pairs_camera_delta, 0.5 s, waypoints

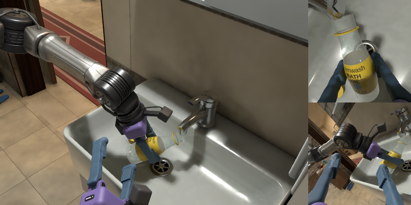R -73 107 545, 1 -64 77, 54 65 53, 74. L -3 117 742, 39 71 58, -1 64 -77, 46. Camera 1401, 3 -77 -64

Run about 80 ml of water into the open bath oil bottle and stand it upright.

R: position x=+0 y=+0 z=+0 | L: position x=+0 y=+0 z=+0 grip=-10
